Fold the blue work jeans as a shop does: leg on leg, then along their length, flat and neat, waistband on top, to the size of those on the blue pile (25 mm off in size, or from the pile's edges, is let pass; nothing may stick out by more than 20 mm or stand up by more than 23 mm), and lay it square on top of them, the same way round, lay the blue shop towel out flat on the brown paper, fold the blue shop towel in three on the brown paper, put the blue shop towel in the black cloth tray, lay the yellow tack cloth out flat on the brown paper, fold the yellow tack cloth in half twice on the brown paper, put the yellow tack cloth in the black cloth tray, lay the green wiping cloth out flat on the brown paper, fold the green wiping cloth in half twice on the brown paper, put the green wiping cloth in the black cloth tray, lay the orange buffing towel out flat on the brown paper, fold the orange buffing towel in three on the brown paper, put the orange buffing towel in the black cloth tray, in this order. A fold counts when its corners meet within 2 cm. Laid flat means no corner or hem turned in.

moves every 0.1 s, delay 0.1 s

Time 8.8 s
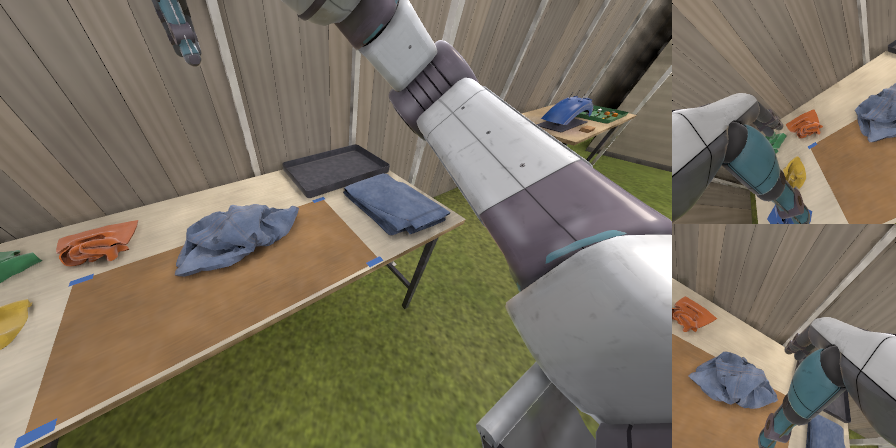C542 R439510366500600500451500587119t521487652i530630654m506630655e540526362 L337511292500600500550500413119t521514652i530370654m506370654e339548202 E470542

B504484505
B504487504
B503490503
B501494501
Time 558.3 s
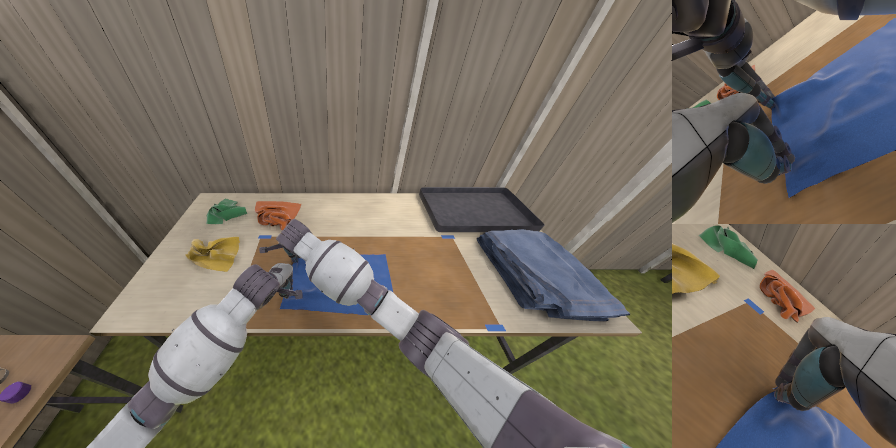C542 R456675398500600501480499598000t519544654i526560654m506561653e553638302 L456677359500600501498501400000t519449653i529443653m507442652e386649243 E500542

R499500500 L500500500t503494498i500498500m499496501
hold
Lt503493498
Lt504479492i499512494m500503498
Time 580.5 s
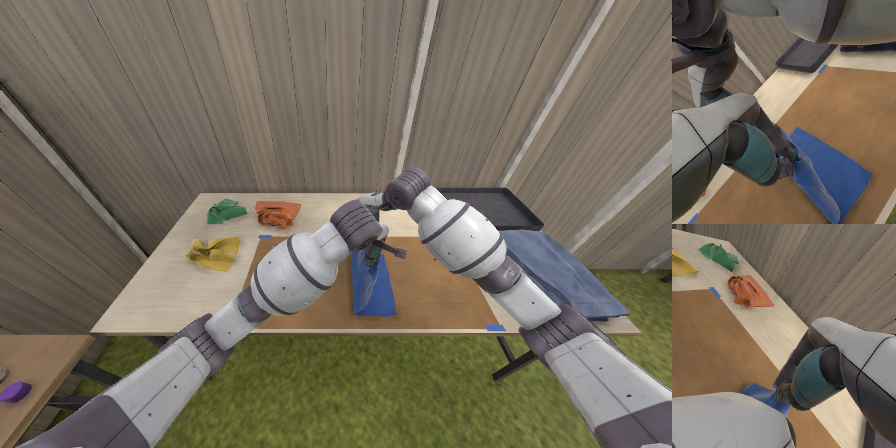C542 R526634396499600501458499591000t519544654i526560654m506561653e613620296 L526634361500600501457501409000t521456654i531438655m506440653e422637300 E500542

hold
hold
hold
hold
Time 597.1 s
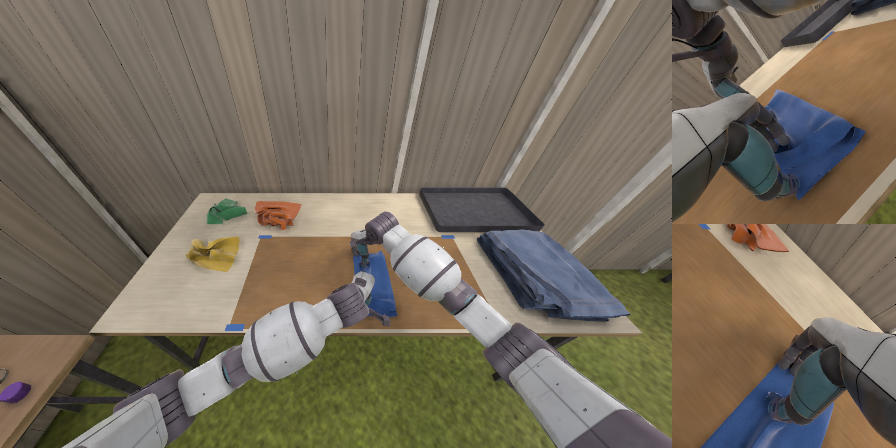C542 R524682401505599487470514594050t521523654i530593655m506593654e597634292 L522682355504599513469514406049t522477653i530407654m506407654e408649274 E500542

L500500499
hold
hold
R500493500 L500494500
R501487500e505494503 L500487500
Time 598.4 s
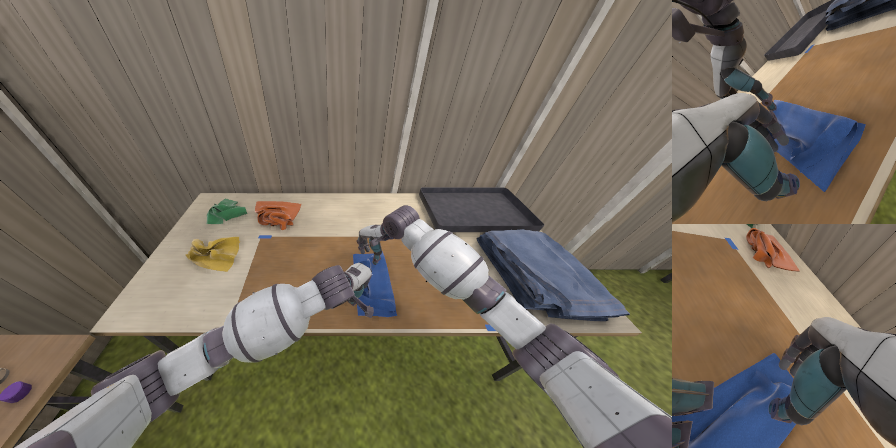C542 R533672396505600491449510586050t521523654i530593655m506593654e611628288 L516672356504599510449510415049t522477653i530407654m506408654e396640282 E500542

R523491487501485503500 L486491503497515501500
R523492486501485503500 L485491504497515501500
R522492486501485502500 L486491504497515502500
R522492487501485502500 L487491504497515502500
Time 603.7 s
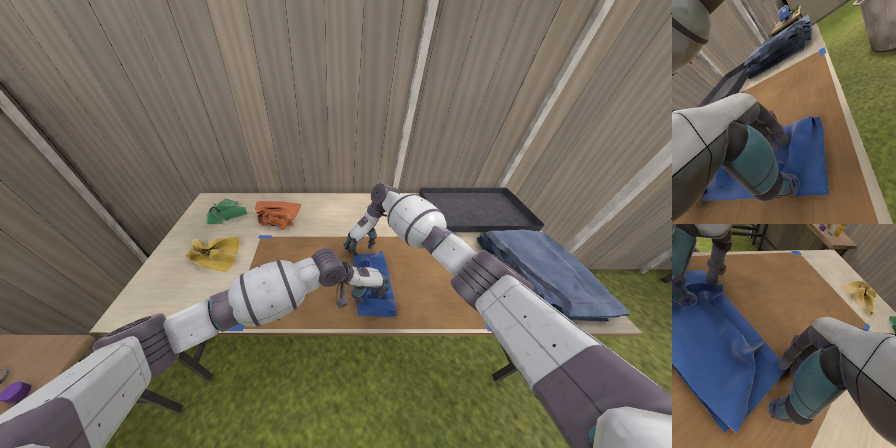C542 R527681413512599505408513464050t521523654i530593655m506593654e582609322 L528681357513599504407513466049t522477653i530407654m506408654e396629296 E500542

R500505500 L500504501
hold
L500501500
hold
Ri500501500 L500501500
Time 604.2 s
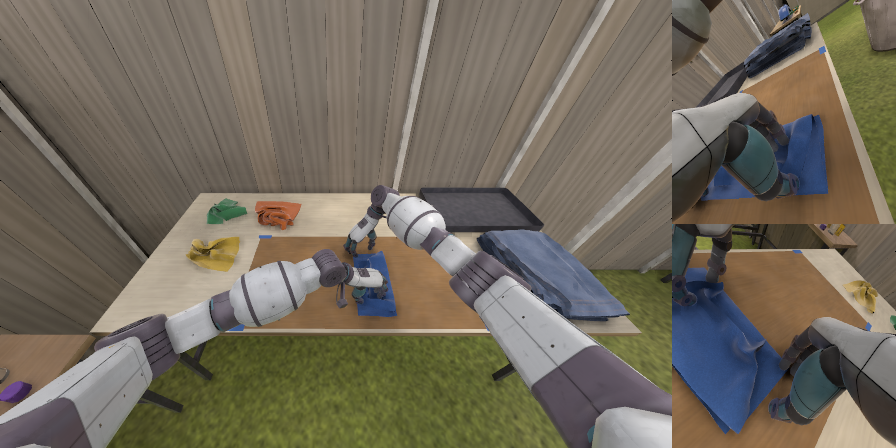C542 R527683413512599505408513464050t521523654i530592654m506593654e581609322 L529683358513599504407513466049t521476653i530407654m506408654e396629297 E500542

L500501497t500501500
L500501493
L500501492
Ri500502501 L500501492
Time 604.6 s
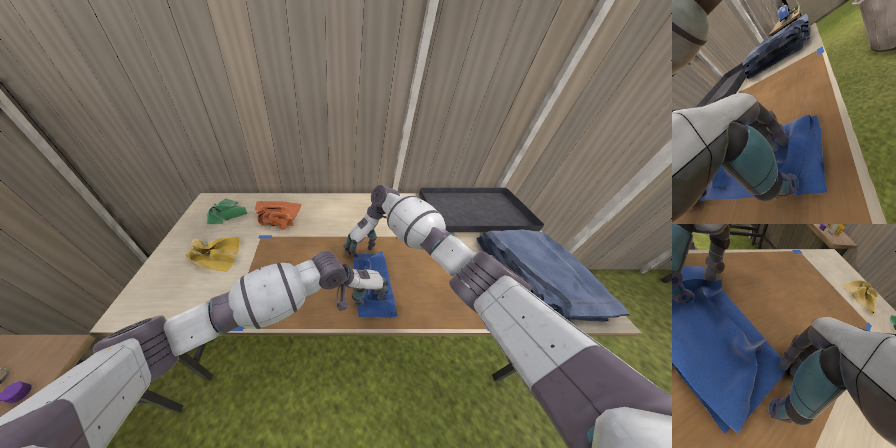C542 R527683413512599505408513464050t521523654i530592654m506593654e581609322 L528683356512599504407513466048t521476653i530407654m506408654e396630296 E500542

L501501491
L501501491
L501501491t502502500
R500502501 L501500491
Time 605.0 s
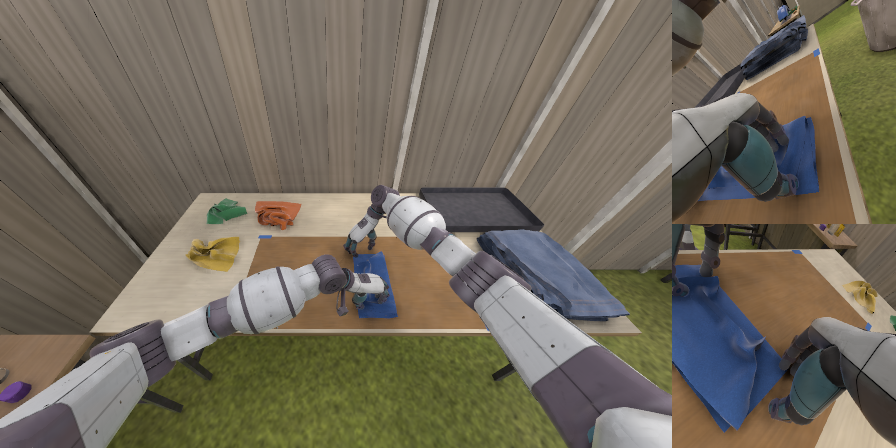C542 R527683413512599505408513464050t521523654i530592655m506593654e581609322 L529683352512599504407513466049t520476653i530407654m506408654e395631294 E500542

L501500491
Ri500502500 L501500493
L501501496t502501500i500501501
hold
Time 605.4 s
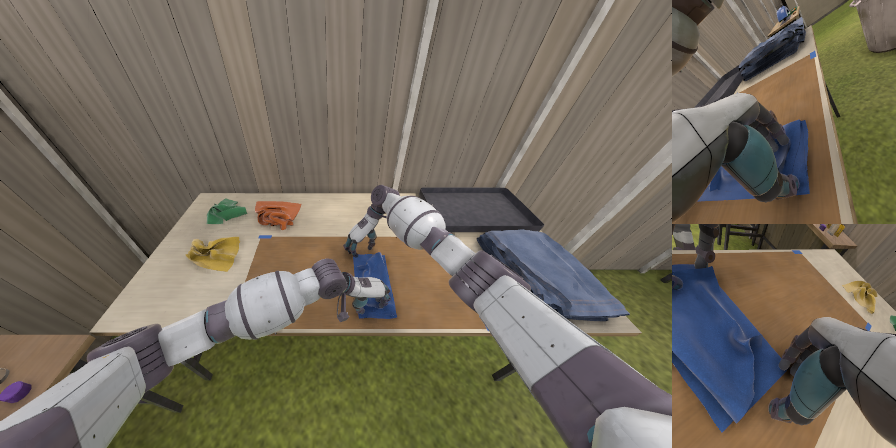C542 R527683413512599505408513464050t521523654i530592655m506593654e581609322 L529683349513599504407513466050t521477653i530407654m506408654e394632292 E500542

Li500501500
Ri499502501 L500500500
R500501500
R500495500e505496501 Lt503500501
R500490499
R503489494505503501500i500501499
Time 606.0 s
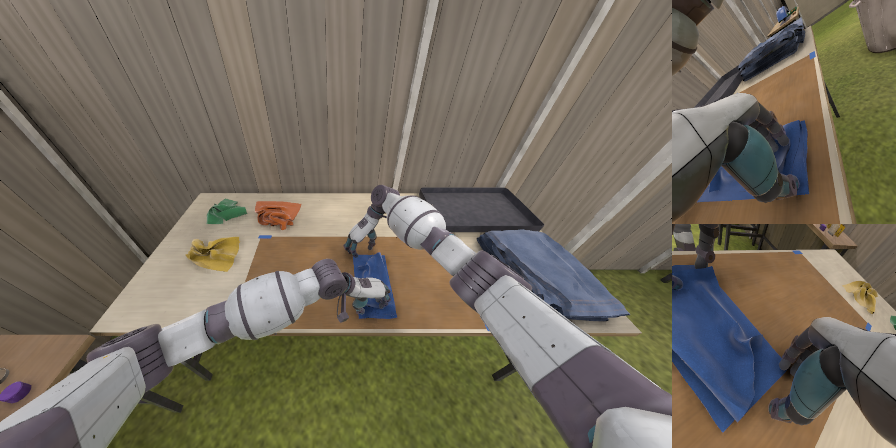C542 R527682413512599505408513463051t521523654i529594655m506593654e582609322 L529683349513599504407513466049t521477653i530407654m506408654e394632292 E500542

R508495486509506502500i501499499
R511498481510508503500
R510497481510508504500 L501501499t500501500
R509498482510508504500
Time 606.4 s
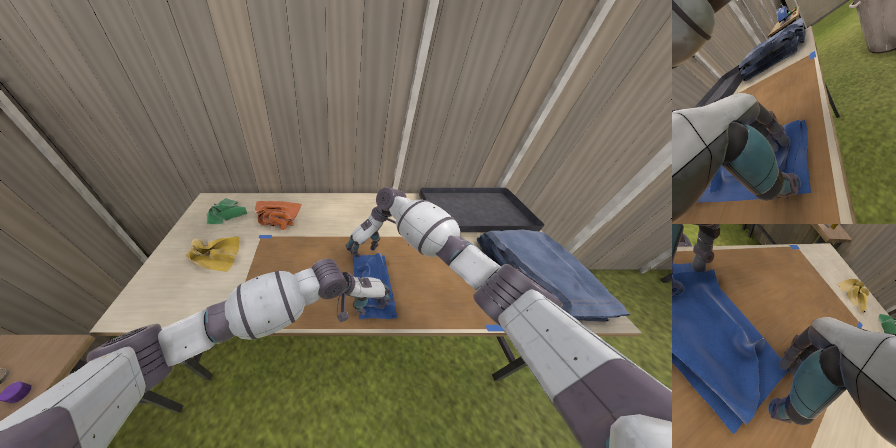C542 R530679408512598515405515472051t521523654i530593655m506593654e596614313 L529682349513599504407513466049t523477654i530408654m506408654e394632292 E500542

R508499484509507503500 Lt499500500
R504502489506504502500
R501505495
R500508499 Lt499500500
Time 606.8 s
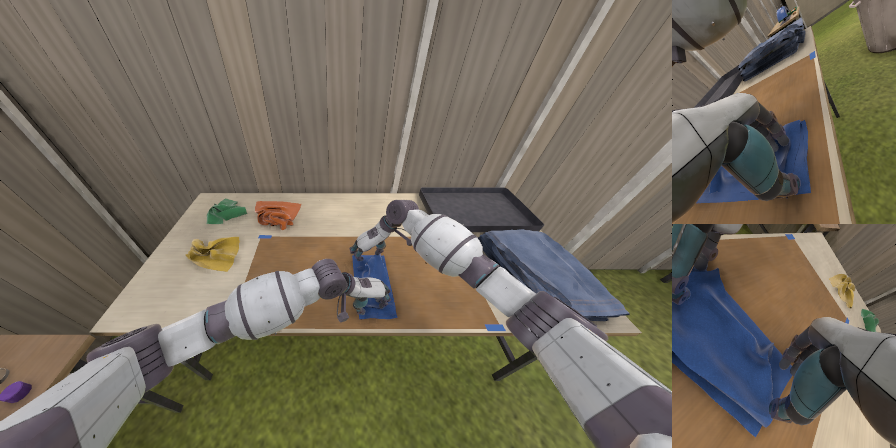C542 R532678402510596526402515484050t521523654i530593654m506593654e608619301 L529683349513599504407513466049t523477654i530408654m506408654e394632292 E500542

R500509500
R500509500 Lt498500499
R500507499
R500504499
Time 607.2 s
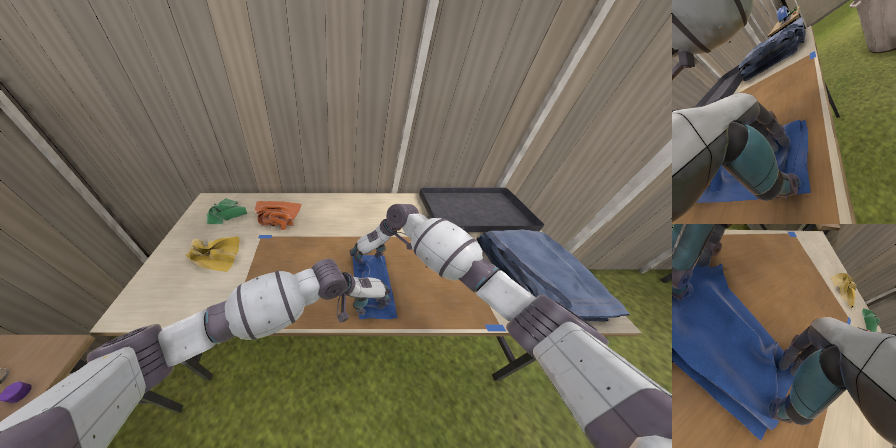C542 R533681402509596527402514484050t521523654i530593654m506593654e608620300 L529683348513599504407513466049t522477653i530408654m506408654e394632292 E500542

Lt499501500
hold
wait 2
R498502503
R496502506
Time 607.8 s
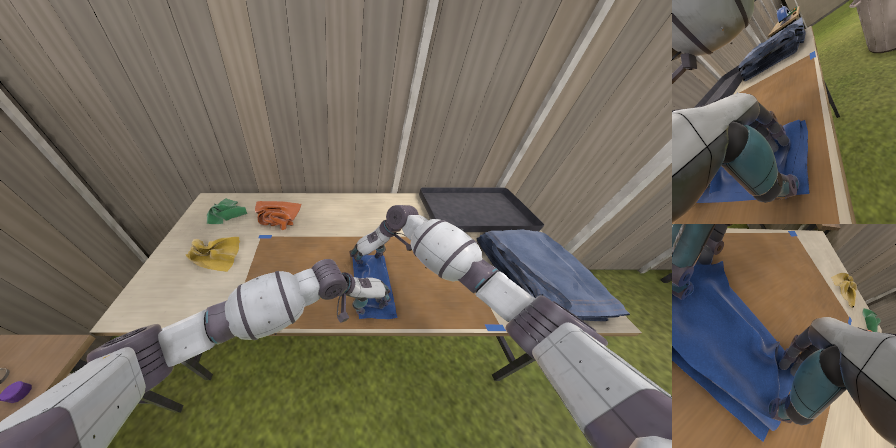C542 R532682402509596527402514484050t521523654i530593654m506593654e608620300 L529683349513599504407513466049t521477653i530408654m506408654e394632292 E500542

R495501508i500500501 Lt500500501
R495501509 Lt501500501
R495501509500500500500
R496501508
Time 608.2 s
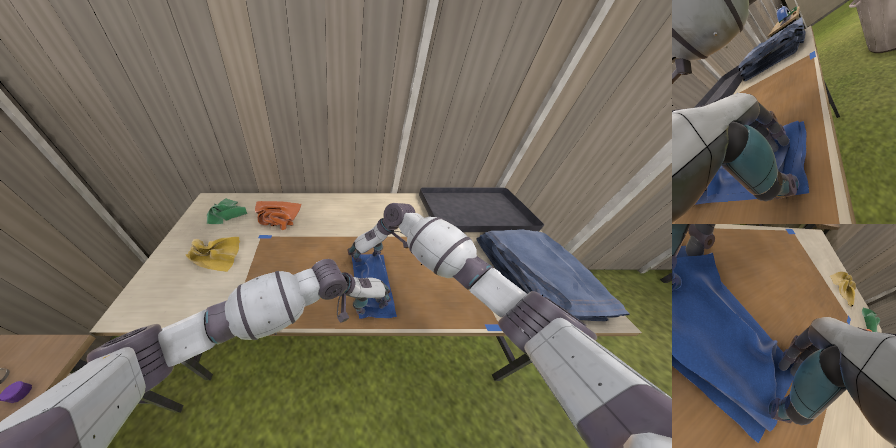C542 R530682405509596526402514483049t521523654i530591655m506593654e605620303 L529683349513599504407513466049t521477654i530408654m506408654e394632292 E500542

R496501508i499502500
R496501509
R495501510i499503500 Lt502501500
R495501510 Lt503502500
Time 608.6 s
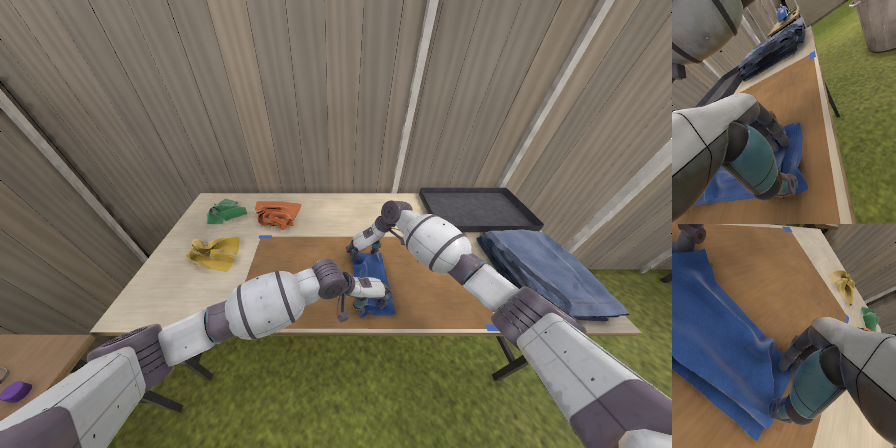C542 R529682408509596526402513483050t521523654i530592655m506593654e602619305 L529683349512599504407513466048t519476654i530408654m506408654e394632292 E500542

R496501509 Lt503502500
R497500509i499502500 Lt504502500
R497500506 Lt502501500
hold
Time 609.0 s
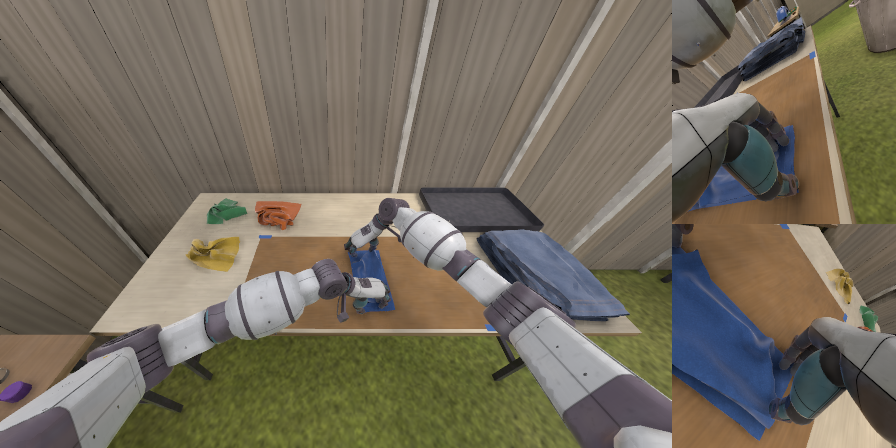C542 R527682411509596526402513483051t521523654i529594655m506593654e599619308 L529683349512599504407513466049t521477653i530408654m506408654e394632292 E500542

hold
hold
R500495500i500500499 L500495500
R501490501 L500489500t502501500
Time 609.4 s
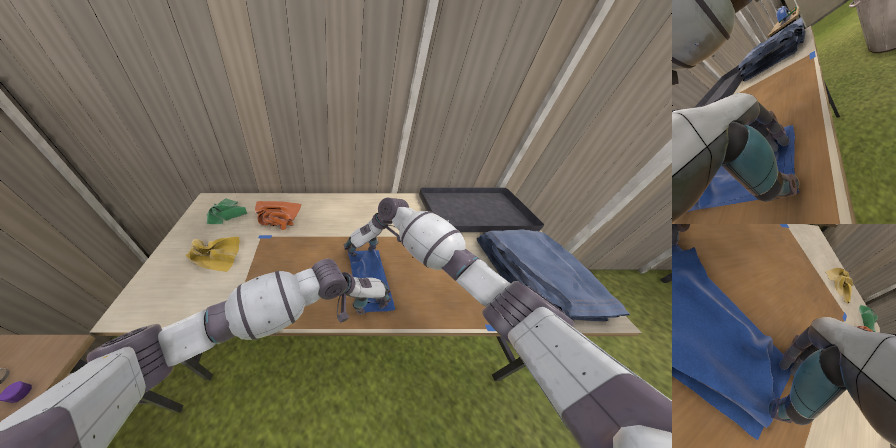C542 R527682411509596526402514483051t521523654i529594655m506593654e598618308 L529683349513599504407513466049t521477653i530408654m506408654e394632292 E500542

R502487502499500500500i501499500 L498486503500501500500t501500500
R504488501498500501500 L494488508500502501500t499500500
R507490503496500502500 L487490516500505502500
R510491505494500502500 L481491523499507503500
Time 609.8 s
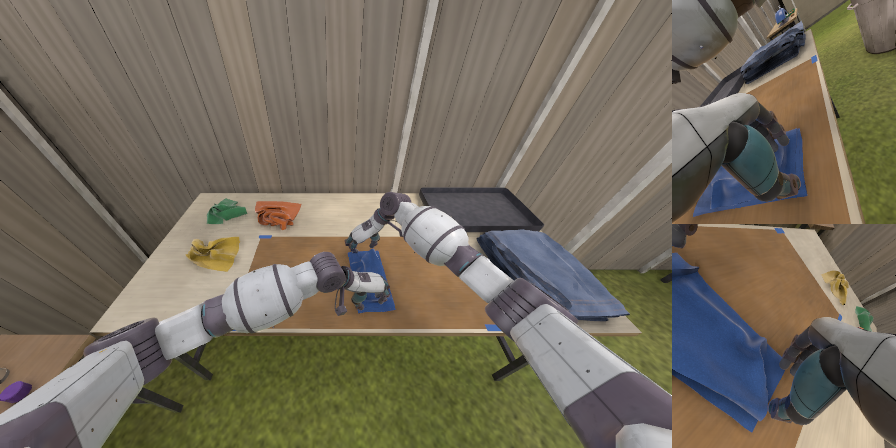C542 R528677412508597524402512483050t521523654i530593654m506593654e599617309 L527677351512599504406513469049t522477653i530408654m506408654e393629294 E500542

R511492506493501502500 L478490527499508503500
R512492506493501502500 L479491527499509503500
R513492506493500502500 L479491526499509504500
R513490506494500502500 L479490526499509504500
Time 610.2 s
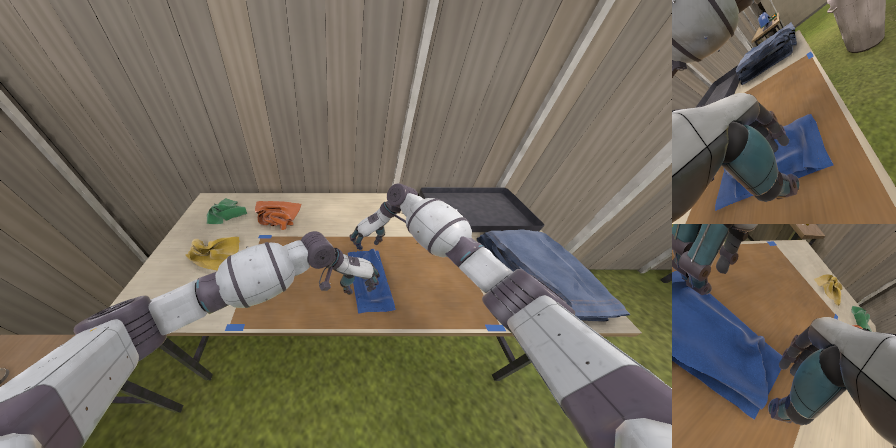C542 R533673414505599515402507483050t521523654i530593655m506593654e598613312 L518673362507600502402508481049t522477653i530408654m506408654e390620302 E500542

R513492505494501502500 L478491526499509504500
R512492506493501502500 L478492526499508503500e500482516
R512492506493500502500 L479491527499508503500
R510492505494500502500 L480491525499508504500
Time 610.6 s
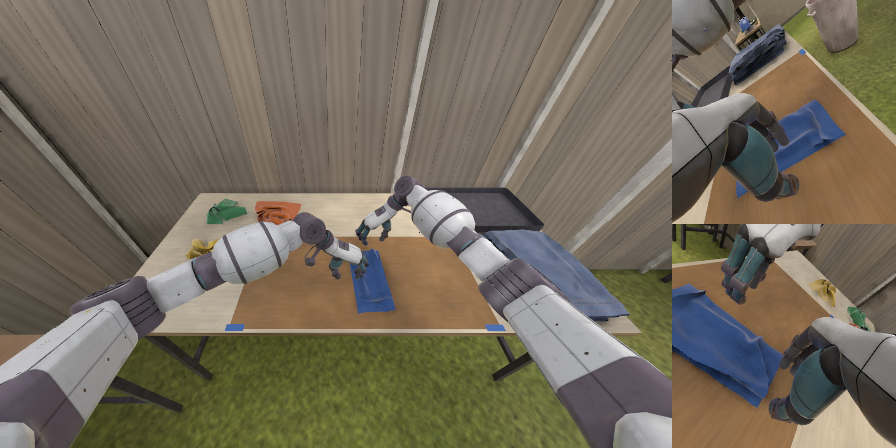C542 R539669416501600505401502483050t521523654i530593655m506593654e596609317 L508669373503600501400503494049t522477653i530408654m506408654e389612309 E500542

R507495503496501501500 L488494515
hold
hold
hold
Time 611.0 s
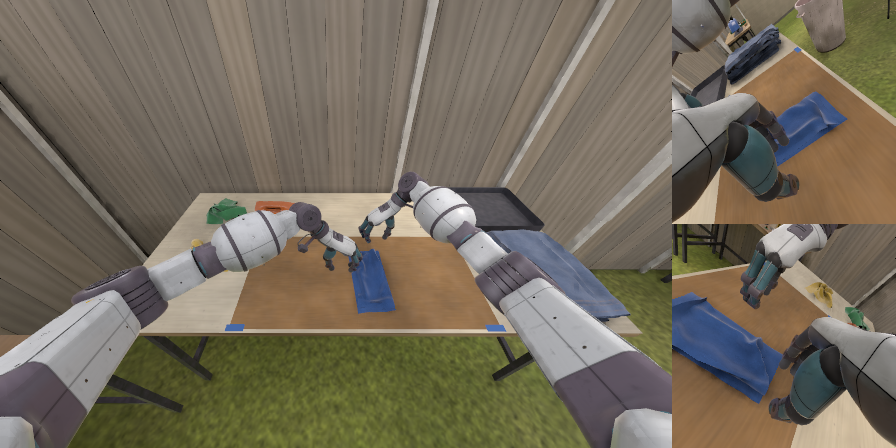C542 R541667416499600500401499484050t521523654i530593655m506593654e594606319 L504667378500600500400500500049t522477653i530408654m506408654e390608312 E500542

hold
hold
R500501501
R500501501 L500501501
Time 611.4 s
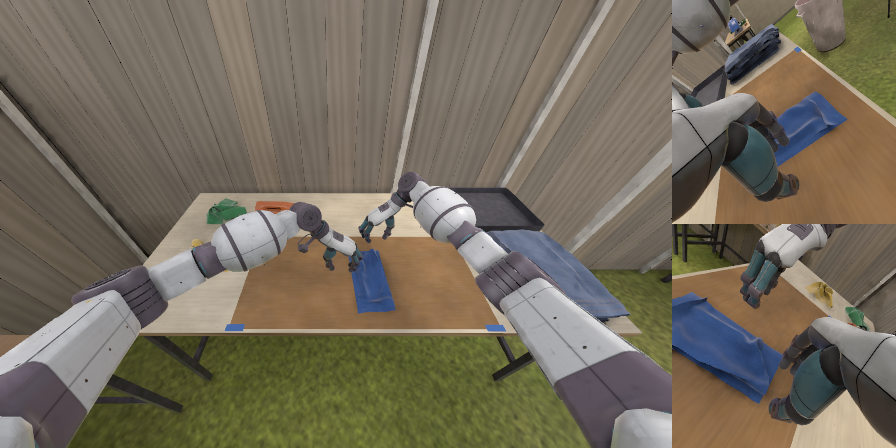C542 R541667417500600500401500484050t521523654i530593655m506593654e594606319 L504667378500600500400500500049t522477653i530408654m506408654e390608312 E500542

hold
hold
hold
R494504496503499499500 L509505490500497499500
R489508492506499498500 L518509481500493497500
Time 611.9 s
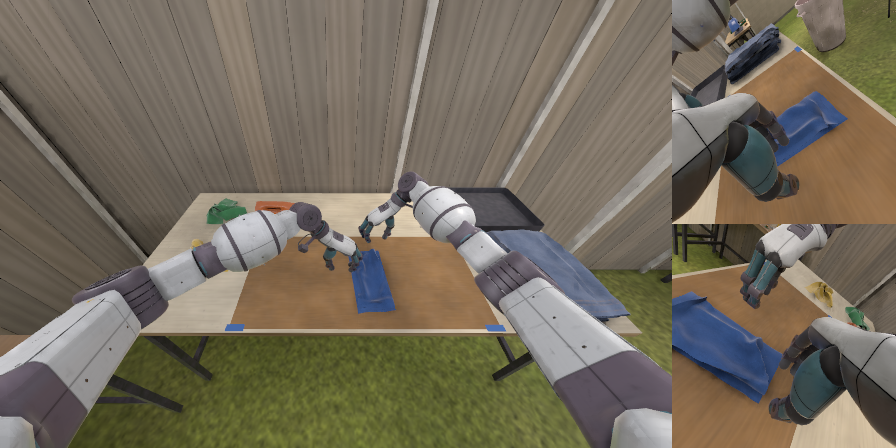C542 R541667417500600500401500484050t521523654i530593655m506593654e594606319 L504667379500600500400500500049t522477653i530408654m506408654e390608312 E500542

R487509490507500498500e513511487 L521511476501491496500
R488507491507500498500 L521509477501491496500
R488507491507499498500 L521509478501491496500
R488510489507499498500 L520511478501491496500
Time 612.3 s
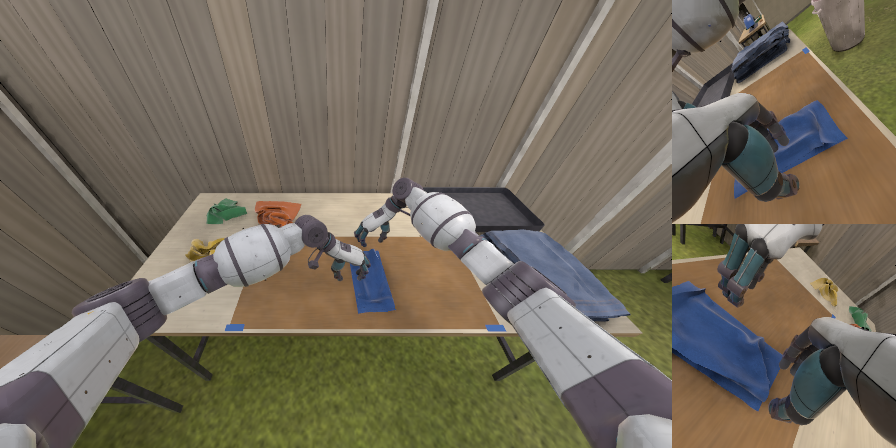C542 R536670414503599510402505483050t521523654i530593655m506593654e598610315 L512671370504600501401505488049t522477653i530408654m506408654e390614308 E500542

R488509491507500498500 L521510478501491496500
R487509491507500498500 L522509478501491496500
R487509491507499498500 L522509477501491496500
R488509491506499498500 L520509479501492496500
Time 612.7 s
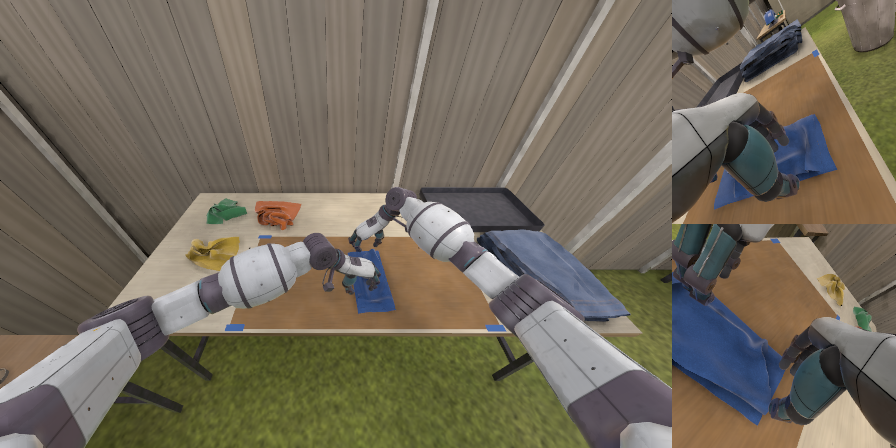C542 R531675410507598520402511483050t521523654i530593655m506593654e601615309 L522675360510599503404510474049t522477653i530408654m506408654e391622301 E500542

R493508495504500499500 L512509487501495498500
R498508498 L503510496
R500510500 L500510500
R500510500 L500510500
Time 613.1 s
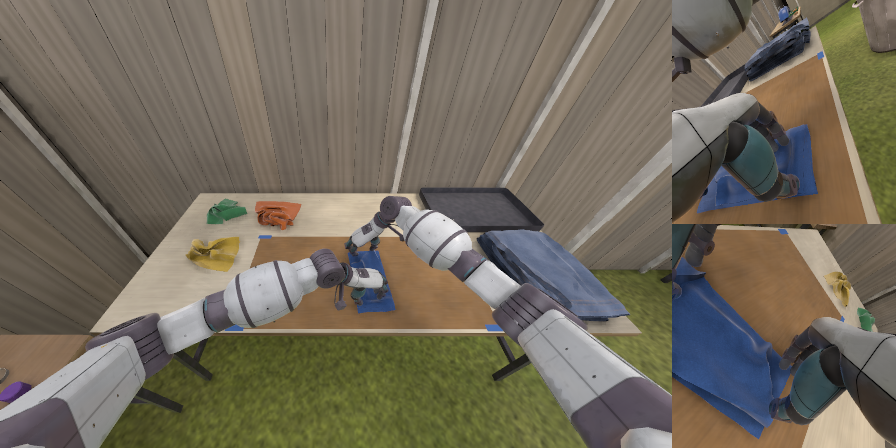C542 R528678408509596526402514484050t521523654i530593655m506593654e602618306 L527679355513599505407513466049t522477653i530408654m506408654e393628296 E500542

R500509500 L500509500
R500507500 L499507500
R500505499 L499505500
L500504500
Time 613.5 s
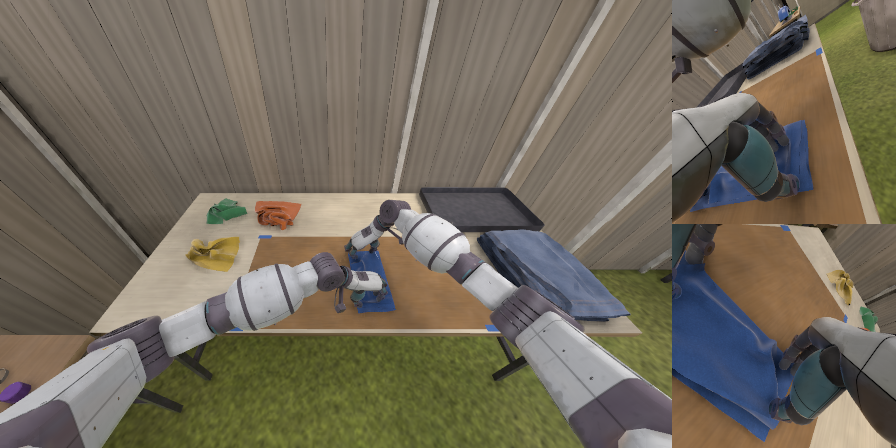C542 R527682408509596526402513484050t521523654i530593655m506593654e601619306 L527682355513599505407514466049t522477653i530408654m506408654e394629295 E500542

hold
hold
hold
R499501504 L500503498
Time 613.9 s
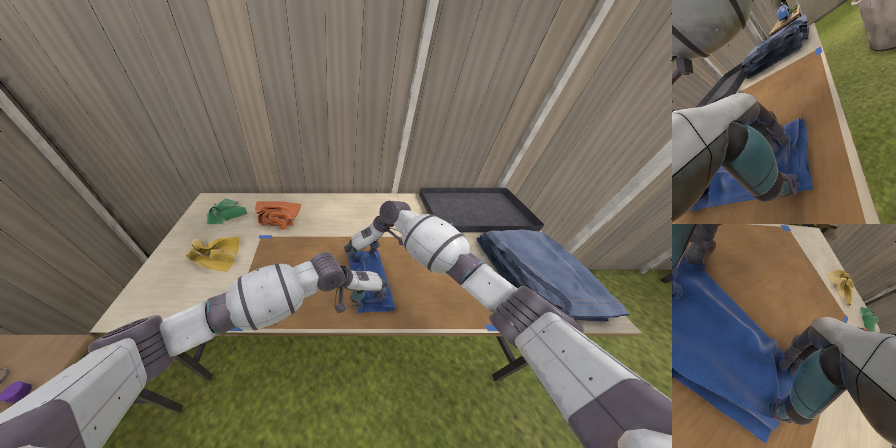C542 R527682408509596526402513484050t521523654i530593654m506593654e601619306 L527683355512599504407513466049t521477653i530408654m506408654e394629296 E500542

R498501506 L500503496
R497501508 L500503495
R496501508 L500503495
R496501508 L500503494
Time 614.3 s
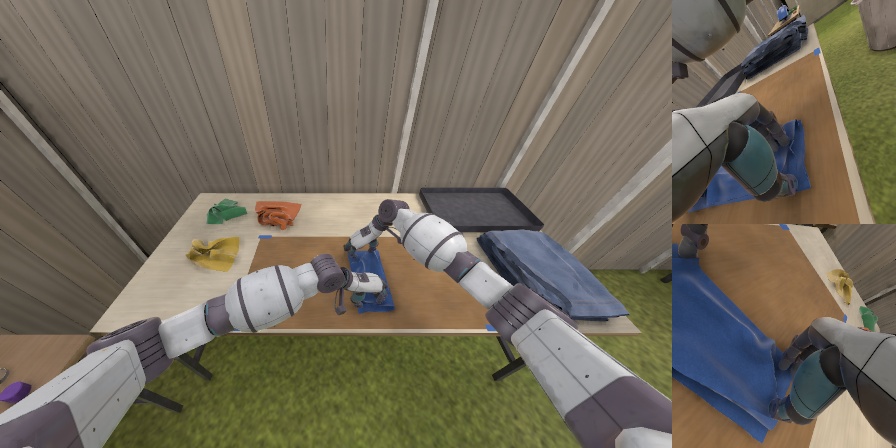C542 R526682410508596526402513483050t521523654i530592654m506593654e599619307 L527683353512599505407513467048t519476653i530408654m506408654e394629295 E500542

R496501507i499502501 L500503494t504502501
R496501507 L500503494t505502501
R496501508 L500503494t506503501
R497501509 L500503494
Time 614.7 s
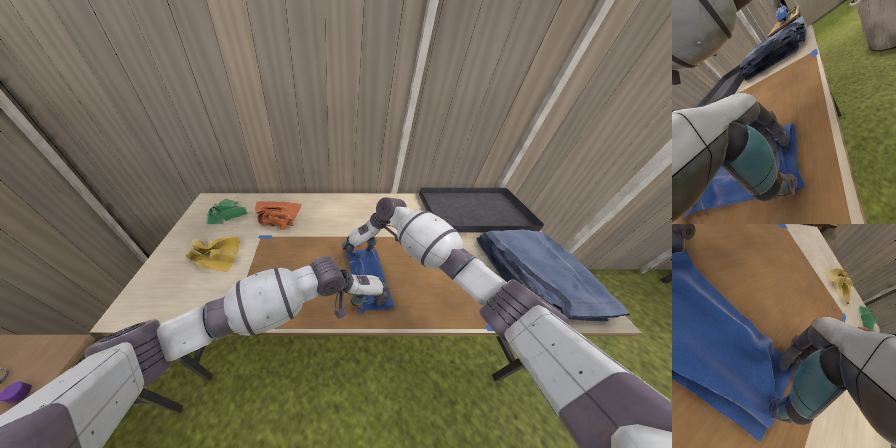C542 R525682412508596526402513483050t521523654i530592655m506593654e597618309 L528682351512599505407513467047t519475653i530408654m506408654e393630294 E500542

R497501509 L500503494t506503501
R496501509i499502500 L500503495
R496502509 L500503495
R497501508i499502500 L500503494
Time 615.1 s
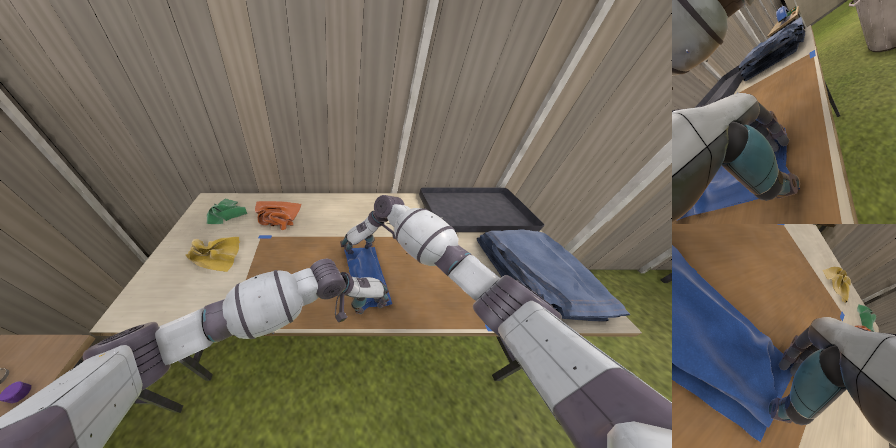C542 R523682415508596526402513483050t521523654i530593655m506593654e594618311 L528683349512599505407513467049t523477654i530408654m506408654e393631293 E500542

R497501506 L500503494
R497501504 Lt502503500
Ri500501500
Lt501503500
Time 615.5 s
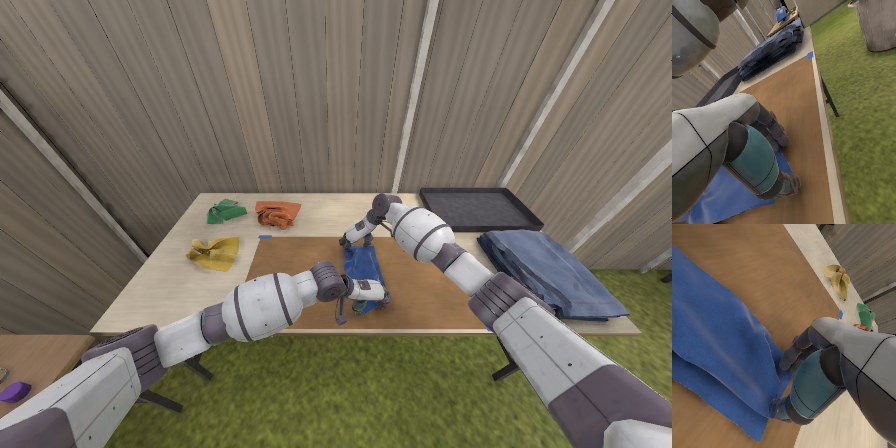C542 R522682418509596526402513483050t521523654i529593655m506593654e591617313 L528683347512599505407513467049t523477654i530408654m506408654e392631292 E500542

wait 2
Ri501501500 L500498500t500502500
L500494500
L500491501
L500490501t499499500
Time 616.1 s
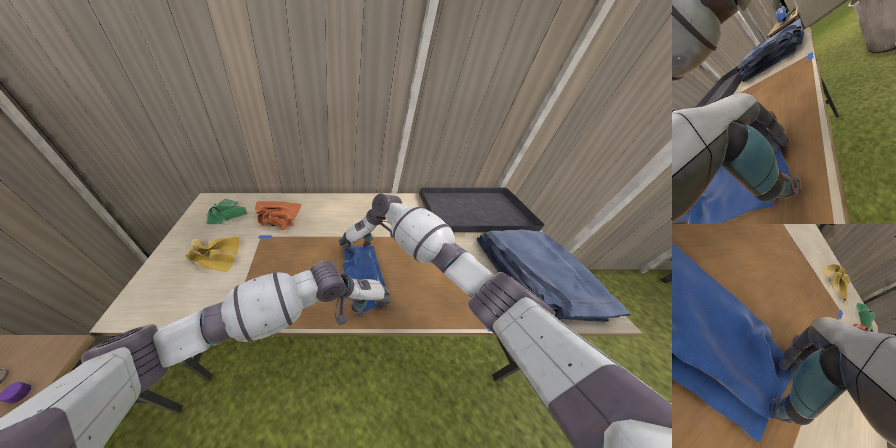C542 R522682417509596526402513484050t521523654i530593655m506593654e591617313 L528681347512599505407513467051t523479653i530408654m506408654e392631292 E500542

L501489506499500503500
L502488513497500508500t499498500e512487524
L504488519496500511500
L504488521495500512500t499499500
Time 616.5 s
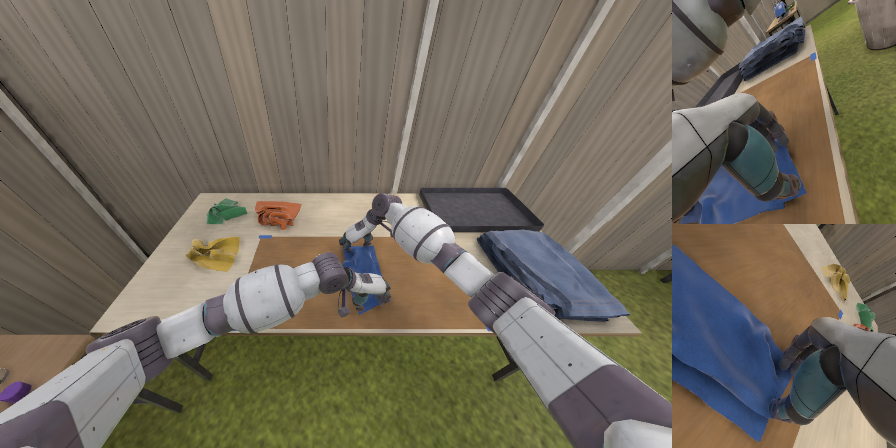C542 R522682418509596526402513484050t521523654i530593655m506593654e591617313 L528677350507600503406508466050t522478653i530408654m506408654e395628297 E500542

Ri500499500 L504487521495500513500
L503487520496500512500
L502492512497500508500
L500498504
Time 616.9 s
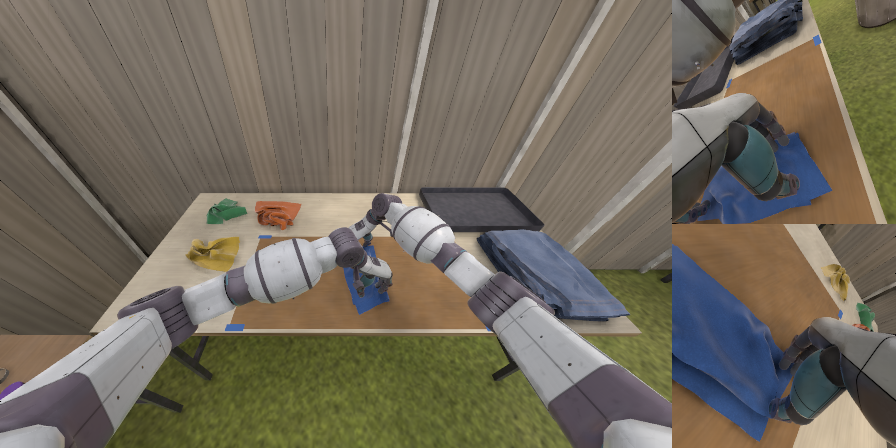C542 R522682418509596526402513484050t521523654i530593655m506593654e591617313 L529671358489599496406489466049t521477653i530408654m506408654e405621310 E500542

hold
hold
hold
hold
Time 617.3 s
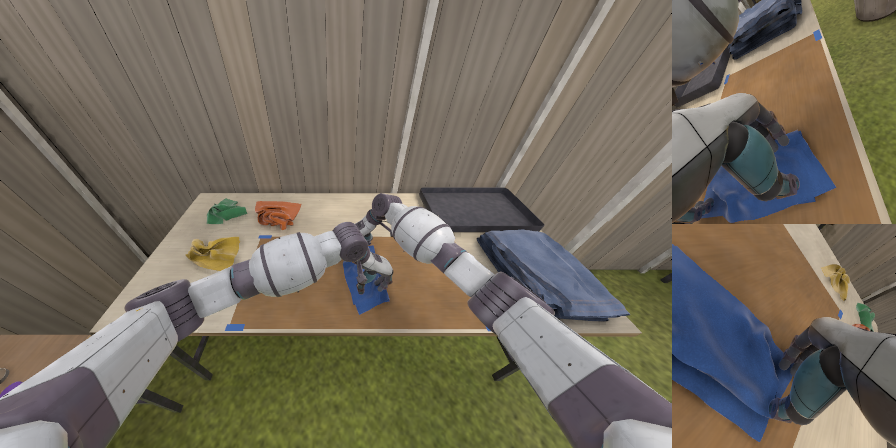C542 R522682418509596526402513484050t521523654i530592655m506593654e591617313 L529671359486599495407486467049t521477653i530408654m506408654e407620312 E500542

L501500500
hold
hold
L500500500
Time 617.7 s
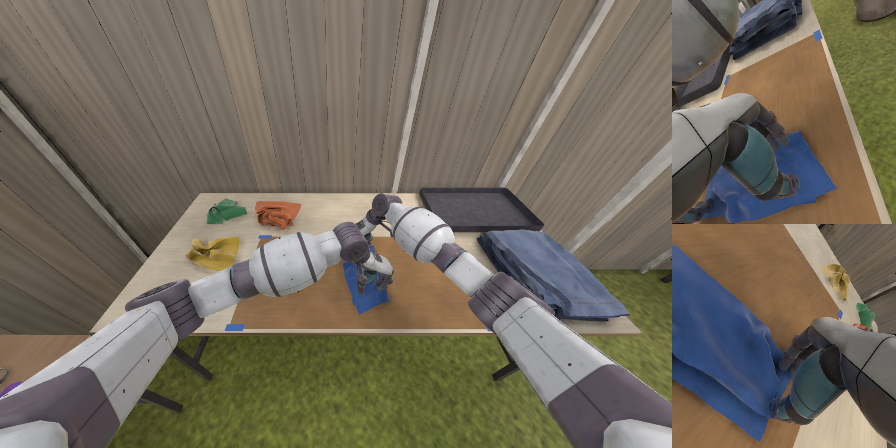C542 R522682418509596526402513484050t521523654i530593655m506593654e591617313 L529670359486599495407486467049t521477653i530408654m506408654e407620312 E500542

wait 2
R500499500 L504504502500503500500
R500497500 L507509503500506500500
R501496501 L508511503500507500500
R501495501 L508510503500508500500
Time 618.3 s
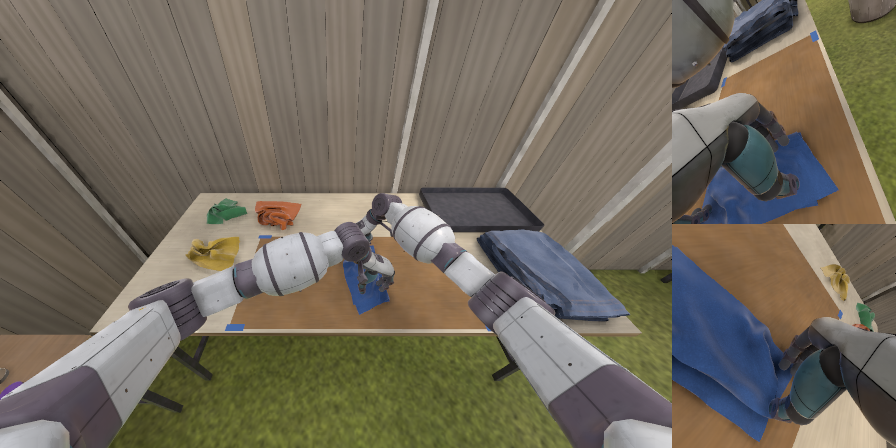C542 R522682418509596526402513484050t521523654i530593655m506593654e591617313 L530672360486599496405486471049t521477653i530408654m506408654e408620313 E500542

R500495500 L508510503500508500500
R500495500 L507510502500507500500
R501494502 L504511502500504500500
R502492504 L502510501
